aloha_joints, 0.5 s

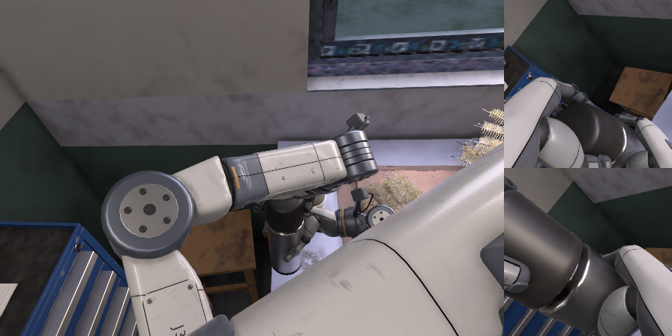R joints -29 42 -2 125 93 -22 27, 354 -97 208, 15 97 -21, 98 -18 -12, 53, tips -4 5 122, 22 71 124, 4 75 125, -12 83 121, -26 93 107. L joints 115 -13 -96 97 83 -98 128, 347 -128 315, 1 -1 -100, -94 -33 -1, 65, tips 16 -8 124, 22 -87 126, 4 -89 125, -13 -85 121, -27 -87 110. Torso joints 608. Camera 80 116 830, 56 -37 -74, -64 -76 -10
[2.014, -0.235, -1.683, 1.701, 1.451, -1.703, 2.235, 0.67, 0.016, -0.008, 0.124, 0.022, -0.087, 0.126, 0.004, -0.089, 0.125, -0.013, -0.085, 0.121, -0.027, -0.087, 0.110, -0.514, 0.740, -0.037, 2.190, 1.616, -0.378, 0.478, 0.56, -0.004, 0.005, 0.122, 0.022, 0.071, 0.124, 0.004, 0.075, 0.125, -0.012, 0.083, 0.121, -0.026, 0.093, 0.107, 0.608]

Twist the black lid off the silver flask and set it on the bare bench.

[2.011, -0.240, -1.681, 1.699, 1.462, -1.714, 2.239, 1.00, 0.015, 0.014, 0.123, 0.021, -0.107, 0.124, 0.004, -0.109, 0.125, -0.012, -0.104, 0.121, -0.028, -0.102, 0.104, -0.511, 0.752, -0.033, 2.189, 1.616, -0.380, 0.502, 0.41, 0.004, 0.046, 0.120, 0.021, 0.051, 0.119, 0.004, 0.063, 0.120, -0.011, 0.077, 0.121, -0.026, 0.082, 0.110, 0.609]
